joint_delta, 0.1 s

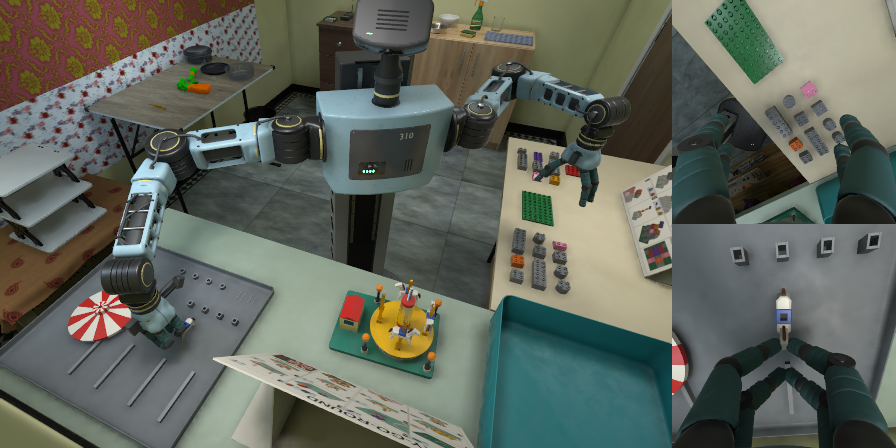R joints 92 93 -105 89 90 -76 -58, 377 -561 835, 0 0 -100, 59 81 1, 3, tips 19 -9 131, 19 10 131, -19 7 130, -19 -4 131. L joints 84 142 -75 131 -78 96 13, 169 504 977, 0 -1 -100, 92 39 0, 112, tips 19 66 131, 19 -66 131, -19 -66 131, -19 66 131. Torso joints 645. Base. Camera 838 -254 1575, -72 12 -69, 16 99 1

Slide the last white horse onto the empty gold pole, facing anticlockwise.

R503503504503499494500497t500510495i500483492m500485493r500516492 Lt500500500r500500500 B500500500
